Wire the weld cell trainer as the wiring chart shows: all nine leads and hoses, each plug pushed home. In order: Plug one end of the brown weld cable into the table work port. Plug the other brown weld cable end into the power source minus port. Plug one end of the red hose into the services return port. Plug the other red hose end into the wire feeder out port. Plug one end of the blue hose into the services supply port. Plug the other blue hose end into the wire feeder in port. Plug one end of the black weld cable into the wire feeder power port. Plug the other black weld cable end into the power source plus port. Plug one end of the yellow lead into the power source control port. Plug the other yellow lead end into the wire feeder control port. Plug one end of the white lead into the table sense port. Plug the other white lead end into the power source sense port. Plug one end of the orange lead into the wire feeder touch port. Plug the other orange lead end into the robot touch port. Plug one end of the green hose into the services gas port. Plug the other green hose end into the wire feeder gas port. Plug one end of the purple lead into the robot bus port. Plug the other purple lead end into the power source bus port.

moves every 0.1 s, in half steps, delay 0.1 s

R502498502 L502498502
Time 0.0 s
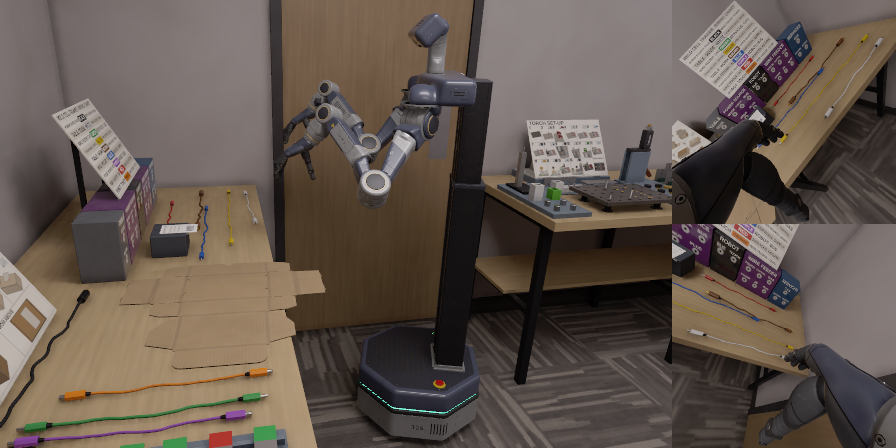C521 R463602754500600500401500511096t515488623i521606624m504606625r487607622l472604602e530600712 L467613658500600500599500488096t515512623i521394624m504394625r487393622l472396602e530607602

hold
R504500502i501500500r500489501l500498501
Ri502500500m501500500r500458494l502476507
Ri502500500m502500500r502437467l506446496
Rm502500500r503451448l507440468
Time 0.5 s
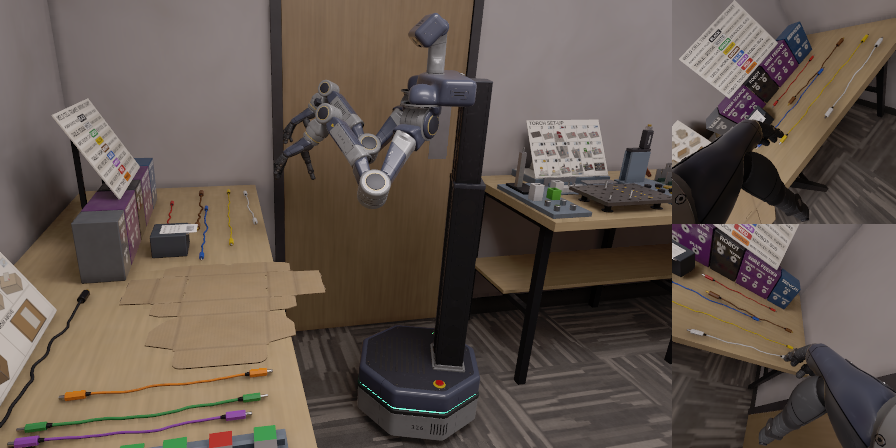C521 R463602754500600500401500511096t515488623i523605624m505606625r487575620l473588608e530600712 L467613658500600500599500488096t515512623i521394624m504394625r487393622l472396602e530607602

Rl505463455
Rl501490466
Rl500500486
Rr500500498l500502495
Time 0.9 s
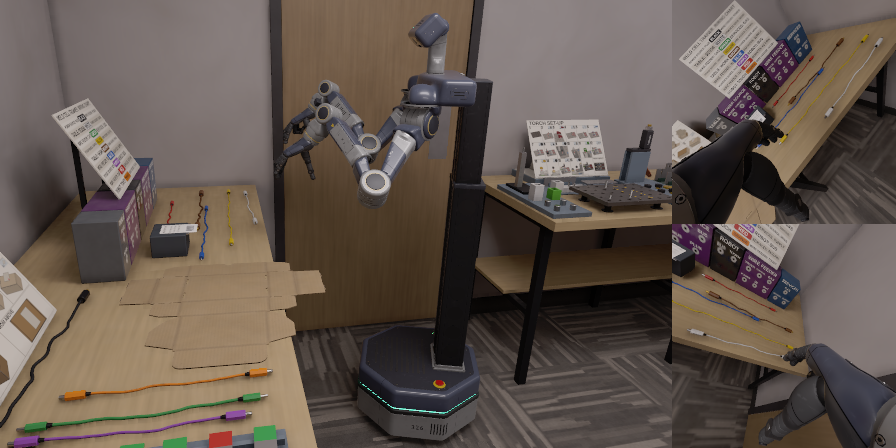C521 R463602754500600500401500511096t515488623i523606624m506606625r490540571l479538564e530600712 L467613658500600500599500488096t515512623i521394624m504394625r487393622l472396602e530607602

R502498502r500501496l500501497
R500496504500500502500
R496490506502500504500r500500498e496504508
R494484510502502508500r500500499e492508516
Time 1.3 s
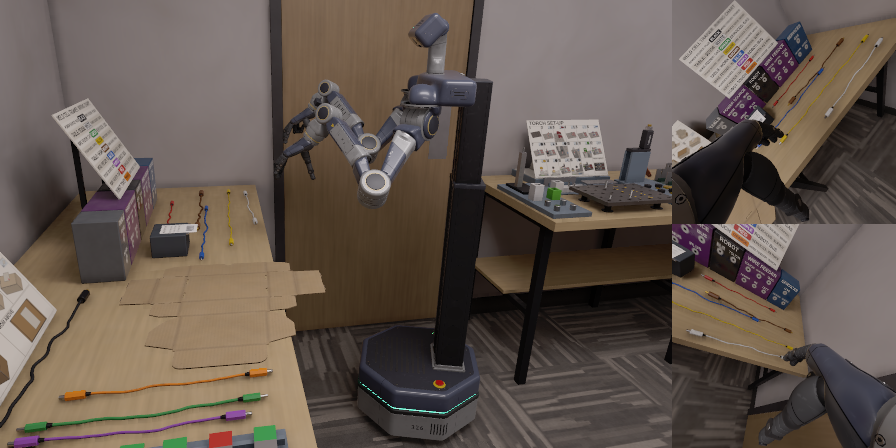C521 R463602754499600501401499511096t515488623i523606624m506606625r490540567l478539560e530600712 L467613658500600500599500488096t515512623i521394624m504394625r487393622l472396602e530607602

R492480514502502510500e490510520
R488474516504502512500e488510524
R486470514506502514500e488512530
R484466514506502516500e487516536
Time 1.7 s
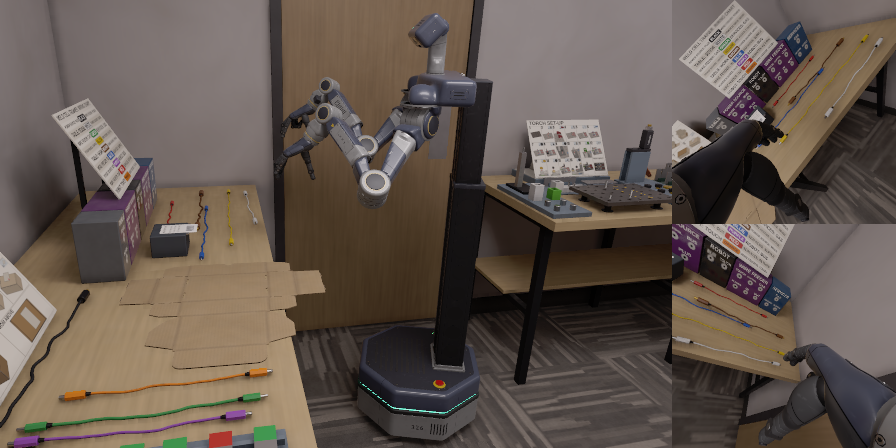C521 R459597757492600503401491513096t515488623i523606624m506606625r490540566l478539560e528602716 L467613658500600500599500488096t515512623i521394624m504394625r487393622l472396602e530607602

R484464516506500516500e485518540
R484464514506500516500e485518546
R482466510508498518500e487522550
R484468506508496518500e491524554
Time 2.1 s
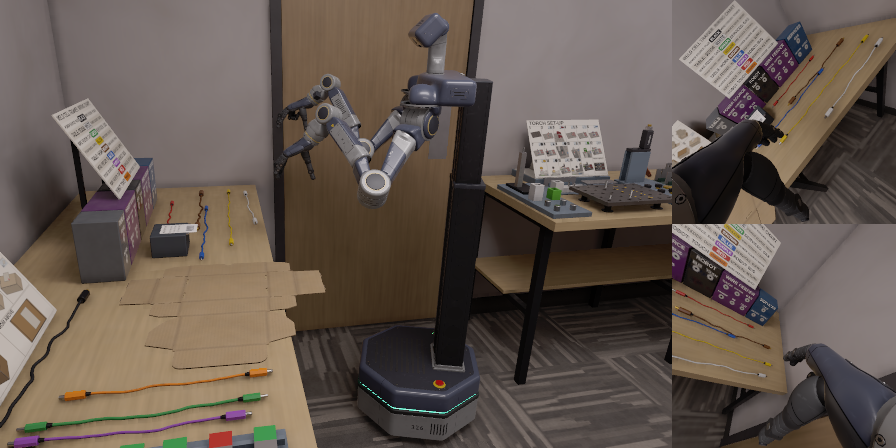C521 R455589759480598509403479512096t515488623i523606624m506606625r490540566l478539560e525605725 L467612658500600500599500488096t515512623i521394624m504394625r487393622l472396602e530607602

R486472500508494516500e493524558
R488478494508492514500e495524562
R490488488508490510500e499526566
R492498486508490508500e503524568
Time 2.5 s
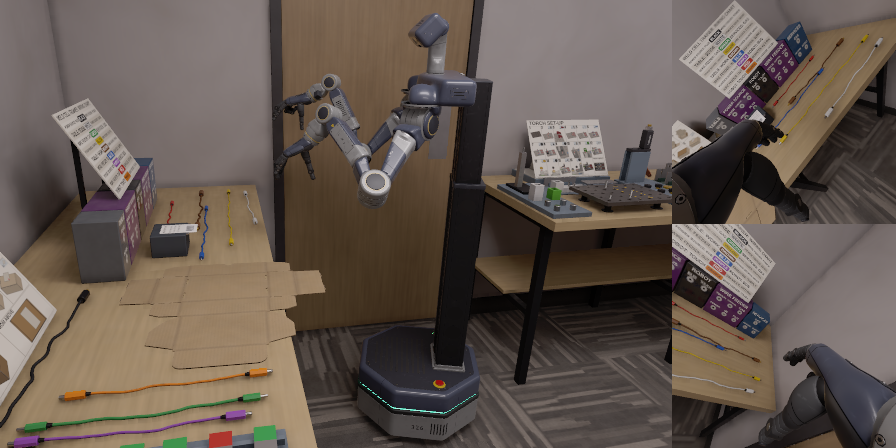C521 R451583758468594514406467505096t515488623i523606624m506606625r490540566l478539560e523611737 L467613658500600500599500488096t515512623i521394624m504394625r487393622l472396602e530607602

R494504488506490508500e507524572
R500504498504490508500e509522580
R508496514504492510500e509514586
R514488530504496512500e511508588
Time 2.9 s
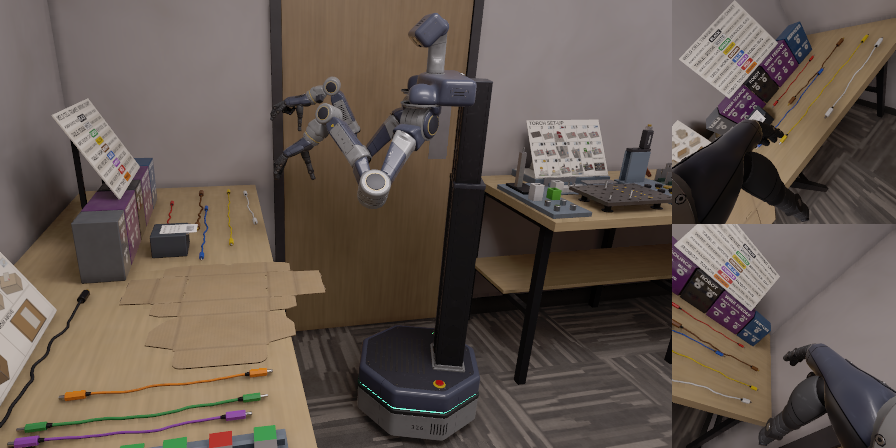C521 R449584757462591516408462497096t515488623i523606624m506606625r490540566l478539560e525616753 L467613658500600500599500488096t515512623i521394624m504394625r487393622l472396602e530607602

R517486536504498510500e515504588
R521494536504498508500e523502586
R526504532504496506500e531502584
R528514528504494502500e537502583
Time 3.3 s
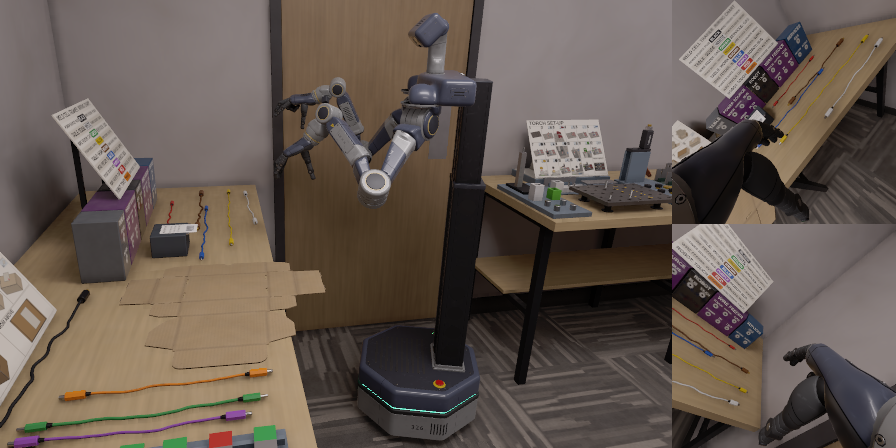C521 R453582764455587519411455494096t515488623i523606624m506606625r490540566l478539560e528617773 L467612658500600500599500488096t515512623i521394624m504394625r487393622l472396602e530607602

R532522524502494498500e543500579
R536532521500496494500e549500573
R542542517498496492500e553500567
R544548515496494488500e559500561
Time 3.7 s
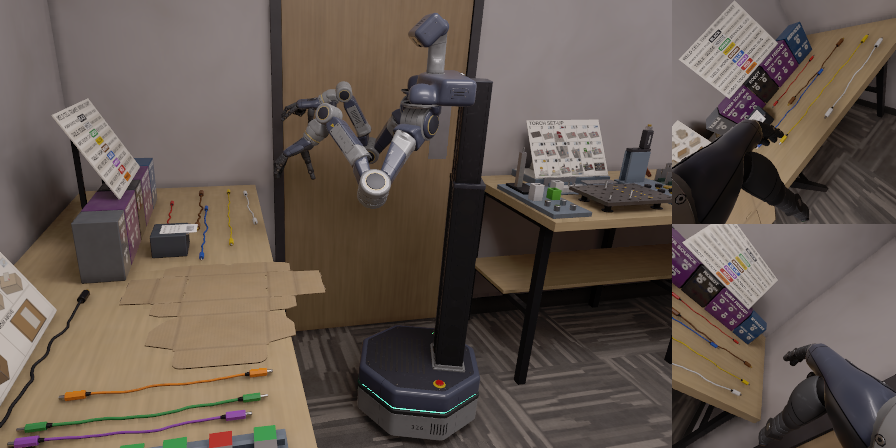C521 R459588769456588518410458490096t515488623i523606624m506606625r490540566l478539560e538617790 L467612658500600500599500488096t515512623i521394624m504394625r487393622l472396602e530607602

R548552511494494486500e561498555
R552556509492496484500e563498549
R554558505490496482500e563498543
R554556501488496482500e563496535
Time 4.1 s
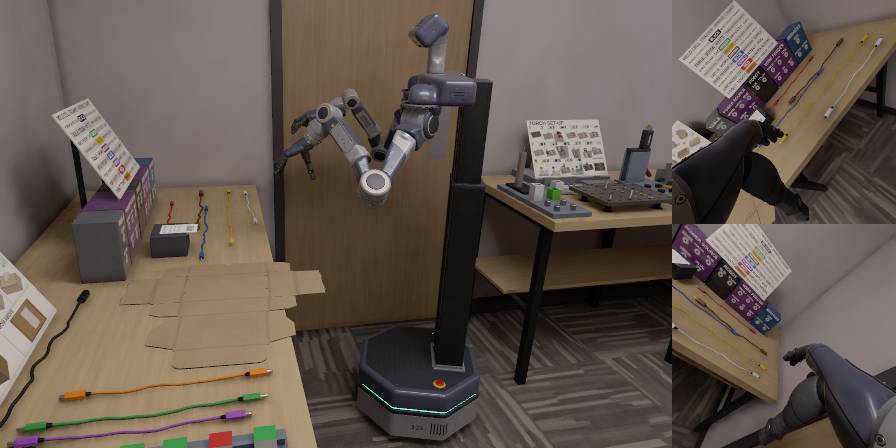C521 R470601771466593513406467488096t515488623i523606624m506606625r490540566l478539560e552618802 L467613658500600500599500488096t515512623i521394624m504394625r487393622l472396602e530607602

R556556499486498480500e562496529
R558554495486500480500e560496523
R558548493486500482500e558498519
R556544491484500482500e554498515
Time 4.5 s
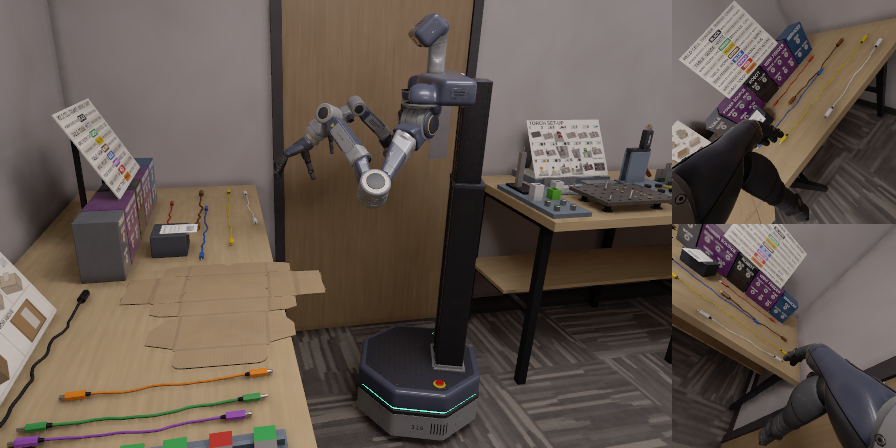C521 R483613770479598503403479490096t515488623i523606624m506606625r490540566l478539560e566617808 L467612658500600500599500488096t515512623i521394624m504394625r487393622l472396602e530607602

R554540487484500482500e550498511
R550534487484500484500e546496507
R546528487484500486500e542498505
R542524487486502486500e536498503
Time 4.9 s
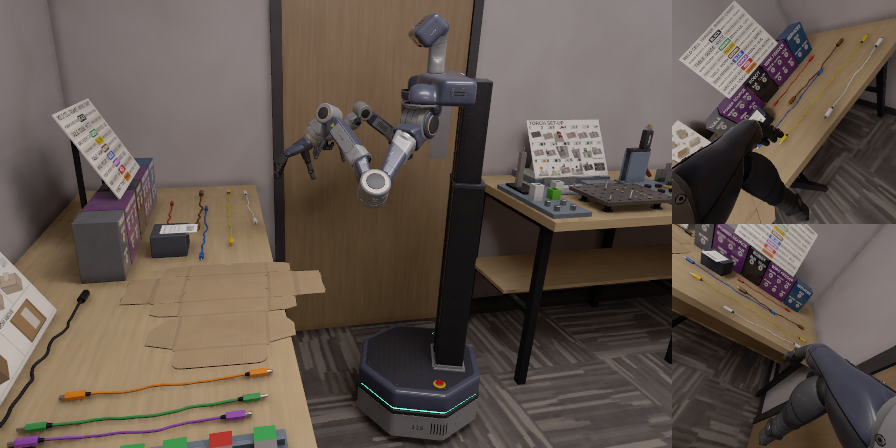C521 R495622767491599491401490492096t515488623i523606624m506606625r490540566l478539560e578617810 L467612658500600500599500488096t515512623i521394624m504394625r487393622l472396602e530607602

R538520487488502488500e530498500
R532516488490500490500e526498500
R524512488492500492500e518498500
R518506490494502494500e510498502
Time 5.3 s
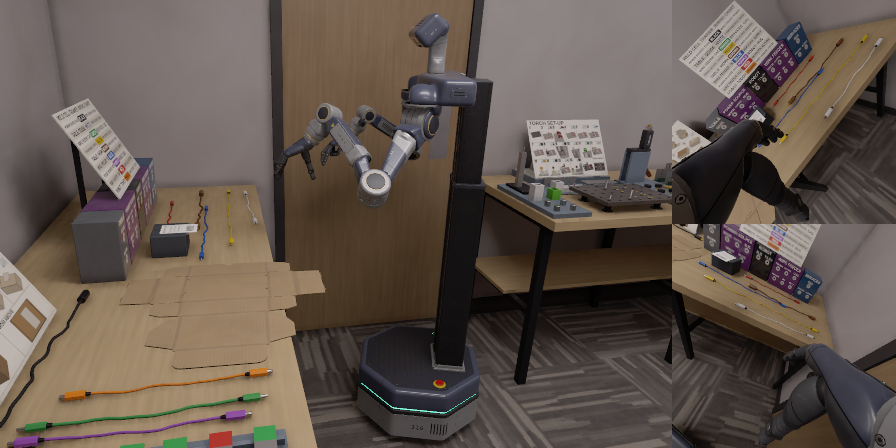C521 R503626764499598482400498493096t515488623i523606624m506606625r490540566l478539560e586617810 L467612658500600500599500488096t515512623i521394624m504394625r487393622l472396602e530607602

R514504494494502496500e508500500
R508502498e506500500
hold
hold
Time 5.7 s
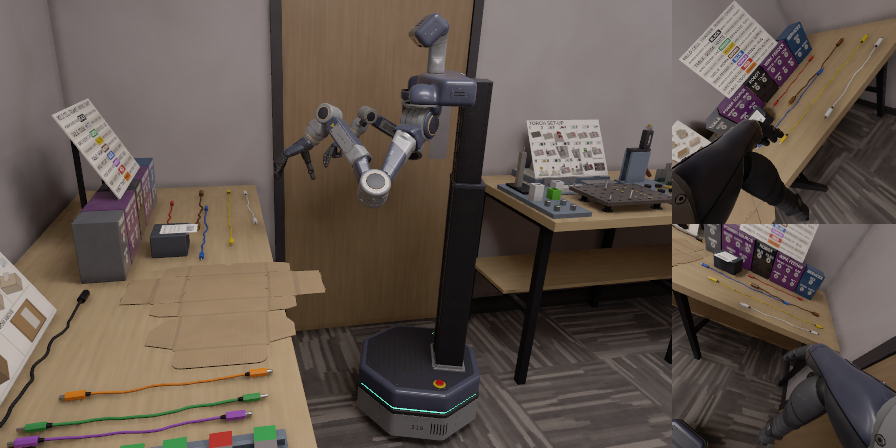C521 R505627762501598479400500494096t515488623i523606624m506606625r490540566l478539560e588617810 L467612658500600500599500488096t515512623i521394624m504394625r487393622l472396602e530607602

hold
hold
hold
R504498500
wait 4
Li501500500r500516501l500505502
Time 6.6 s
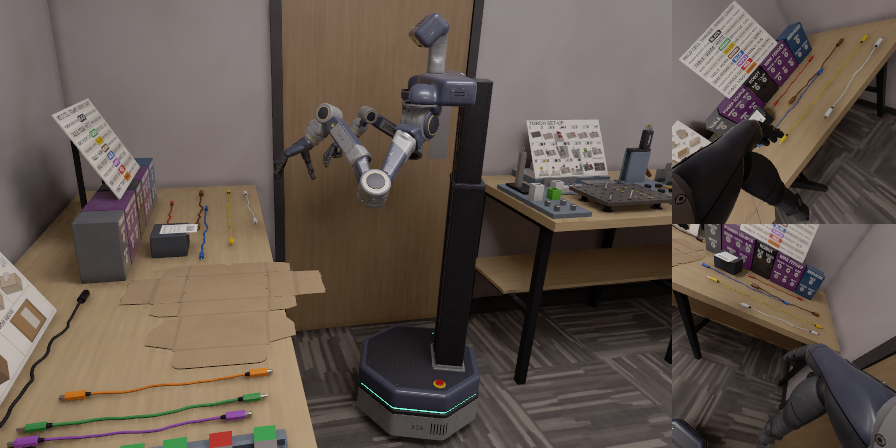C521 R505627762502598479400500494096t515488623i523606624m506606625r490540566l478539560e588617810 L467612658500600500599500488096t515512623i521394624m504394625r487393622l472396602e530607602

Li502500500m501500500r500543492l502529507
Li502500500m502500500r502561465l506557491
Lr503546448l507557463
Ll504531455
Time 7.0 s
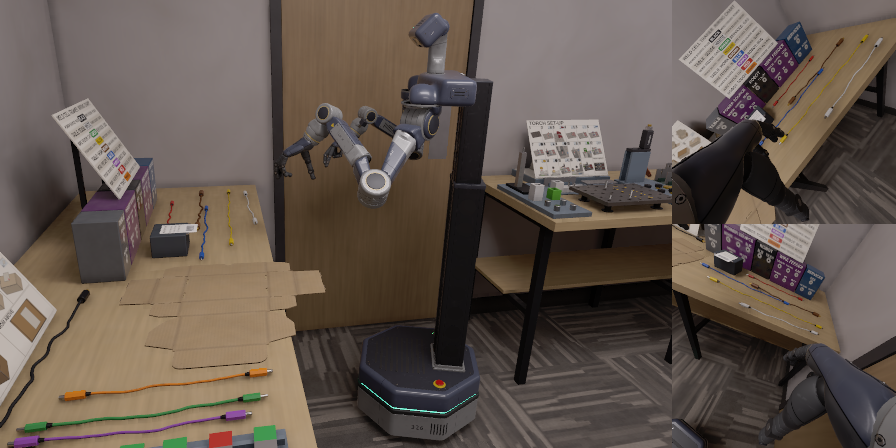C521 R505627762502598479400500494096t515488623i523606624m506606625r490540566l478539560e588617810 L467612658500600500599500488096t515512623i523395624m505394625r488451599l476444602e530607602

Ll500507469
Ll500500490
Rt500502501i500496501m500498500 L504500498t500498501i500504501m500502500r500500496l501499495
Rt500510501i500486501m500489500 L516508484504498500500t500489501i500514501m500511500
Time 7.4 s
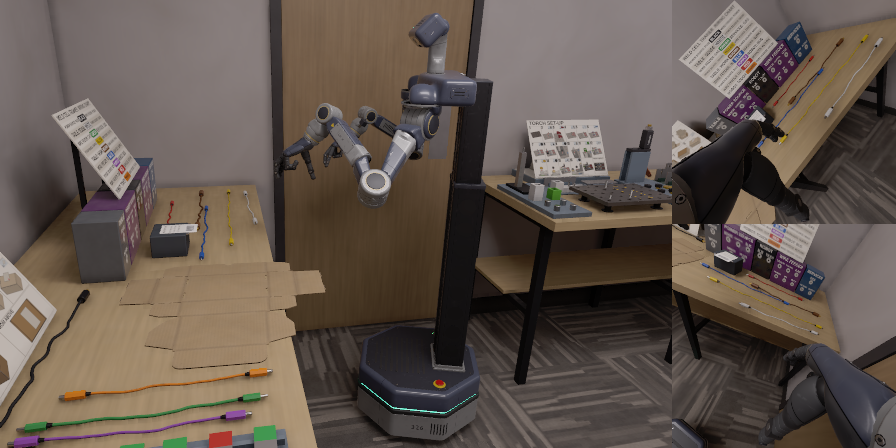C521 R505627762502598479400500494096t515488623i523605624m506606625r490540566l478539560e588617810 L467612658500600500599500488096t515512623i523395624m506394625r490460570l478462562e530607602

Rt500511501i500486501m500488500 L533518464508496500500t500489501i501514501m500512500
Rt500513501i501489500m500488500 L549528441512496498500t500487500i501511500m500512500
Rt500512500i501489500m500488500 L563538425514494498500t500488500i500511500m500512500
Rt500512500i500489500m500488500 L569542419516492498500t500487500i500511500m500512500e634564520
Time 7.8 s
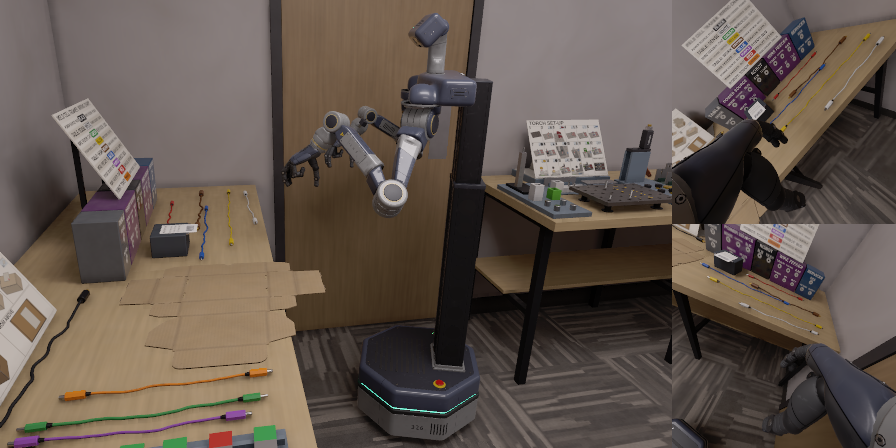C521 R505627763502598479400500494074t515502625i524589626m506592625r490540566l478539560e588617810 L475617648501600507600500491073t515498624i524411626m506408625r490460567l479461559e542614601

Rt500511500i500489500m500488500 L569542419516492498500t500486500i500511500m500512500e629558538
Rt500511500i500488500m500488500 L559534431514494498500t500488500i500512500m500512500e601546548
Rt500510500i500489500m500488500 L547526449510496498500t500490500i500511500m500512500e563536551
Rt500509500i500494500m500495500 L526516470506496498500t500492500i500506500m500505500e529524536
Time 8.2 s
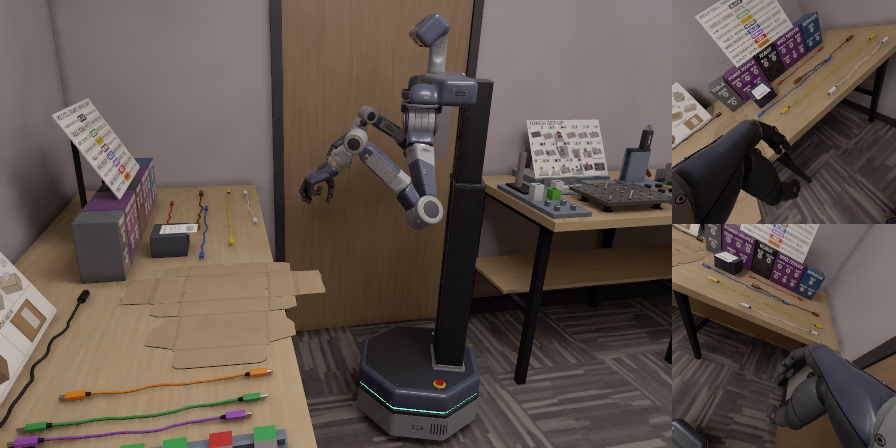C521 R505627762501598479400500494044t515516625i524573626m506576625r490540566l478539560e588617810 L488626633500598519600501496041t515482624i524427626m506424625r490460567l479461559e569627609

Rt500503500i500497500m500495500 L510506488t500498500i500503500m500505500
Rt500503500 Lt500497500
Rt500502499i500498499m500498499 Lt500498499i500503499m500503499r500499499
Rt500509499i499496499m500496499r500500498l501500498 Lt500499500i500500499m500501500
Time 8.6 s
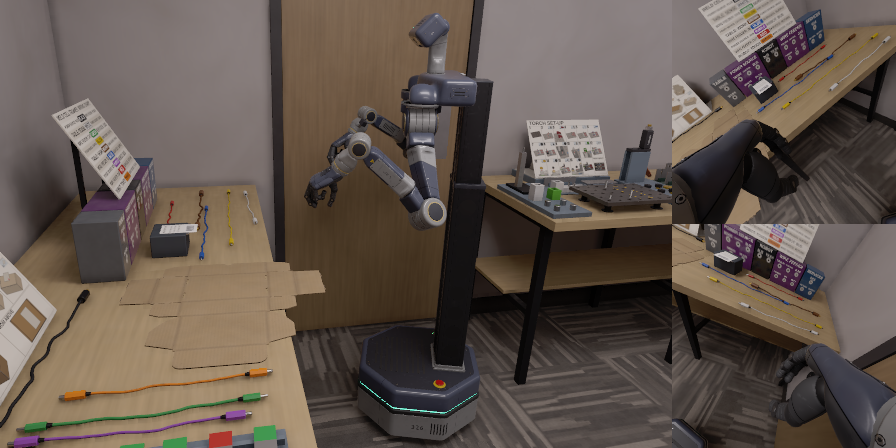C521 R505627763502598479400500494032t515522625i524569626m506570625r490540566l478539560e588617810 L490627631501598521600500498031t515477624i524431626m506431625r490460566l479461559e573630614

Rt500502500i500499500m500499500r500500499l501500500 Lt500499500i500499500
Rt500506499i500498500m500497500r500500499l500500499
Rt500498500i500503500m500501500r500500501l500500501 L504498500
hold
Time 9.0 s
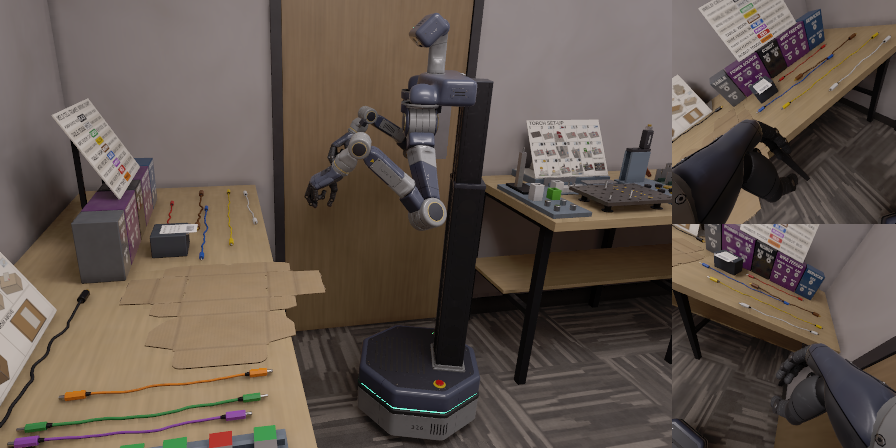C521 R505627762502598479400500494023t515528624i524566625m506567625r490540565l479539559e588617810 L490627631501598521600500498029t515475624i524431625m506431625r490459566l479461559e573629614

hold
hold
hold
B501501498
B506503491
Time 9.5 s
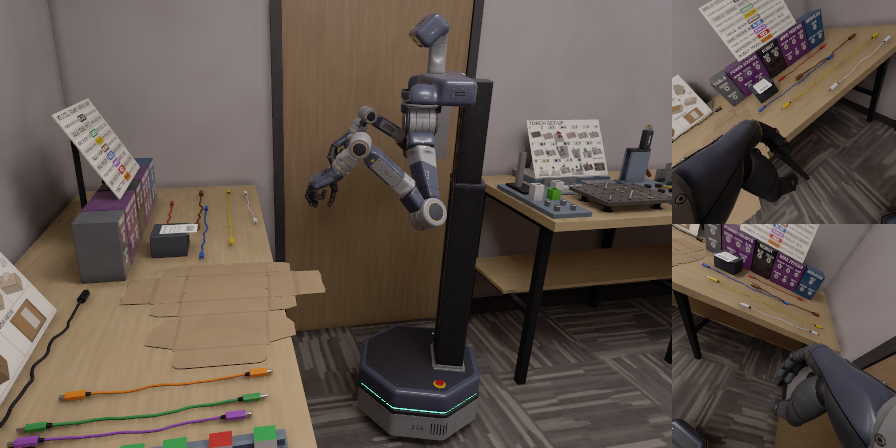C521 R505627762502598479400500494028t515525624i523569625m506568625r490540566l479539560e588617810 L491627631501598521600500498029t515475624i524431625m506431625r490459566l479461559e573630614

B513507480
B521511468
B529515457
B536518447
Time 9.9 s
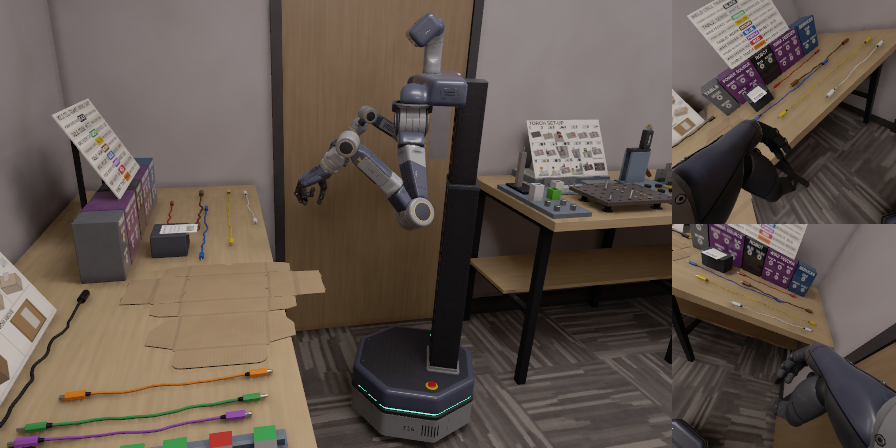C521 R503627766500598479400500502028t515525624i523569625m506568625r490540566l479539560e589617808 L479627636502598521600500490029t515475624i524431625m506431625r490459566l479461559e562630613

B541521438
B545522432
B548523428
B550524425
